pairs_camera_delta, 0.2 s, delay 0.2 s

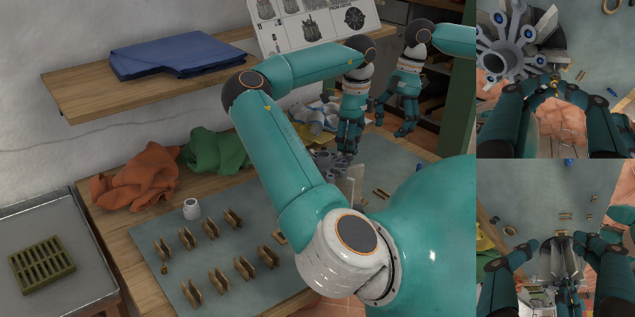R 391 -83 1142, -16 90 41, 51 43 -74, 53, tips 0 -36 145, 12 35 146, -12 35 146. L 271 -28 1062, 6 85 52, 60 -45 66, 2, tips 0 11 145, 12 -12 146, -12 -5 145. Base. Camera 753, -6 -85 -53

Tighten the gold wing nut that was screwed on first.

R: position x=+0 y=+0 z=+0 grip=+1 thumb thumb_x=+0 thumb_y=+0 thumb_z=+0 index index_x=+0 index_y=+1 index_z=+0 middle middle_x=+0 middle_y=+1 middle_z=+0 | L: position x=-2 y=-1 z=+1 rotation rx=+1.4 ry=+9.5 rz=+6.0 grip=-2 thumb thumb_x=+0 thumb_y=-22 thumb_z=-12 index index_x=+0 index_y=+20 index_z=-10 middle middle_x=+0 middle_y=+13 middle_z=-7 | base forward=+0 left=+0 turn_left=+0.0
